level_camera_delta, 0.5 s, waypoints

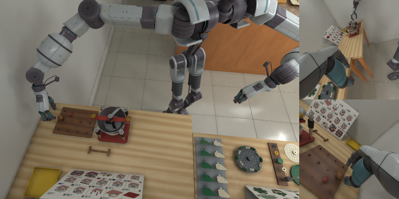R -558 991 466, 1 100 -1, 3 -1 -100, 40, tips 21 28 153, 34 88 155, 9 88 154. L 565 888 519, -3 100 1, 92 2 40, 23, tips 21 -28 153, 22 -88 154, 9 -54 93. Base. Camera 1113, 3 87 50, 100 -3 0

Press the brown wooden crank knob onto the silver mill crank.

R510531498500499500500t500500500i500499500m500501500 L500500500500500500501t500500500i500500500m500500500
